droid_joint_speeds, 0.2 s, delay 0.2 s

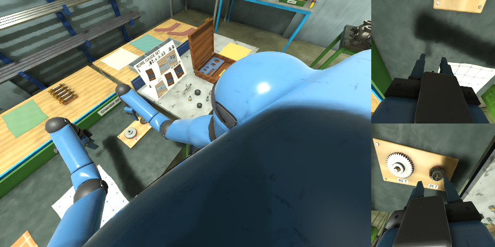R joints -4 33 74 0 -108 -26, 622 -176 113, 0 0 -100, 50 -87 0, 52. L joints -9 37 70 0 -107 -81, 638 124 128, 0 0 -100, -100 0 0, 40. Torso joints 755. Base. Camera 75 -49 804, 34 -37 -87, -74 -67 0

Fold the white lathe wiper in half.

[-0.06, 0.06, -0.06, 0.00, 0.00, -0.65, 0.57, 0.00, 0.00, 0.00, 0.00, 0.00, 0.00, 0.58, 0.000, 0.000, 0.000, 0.00]
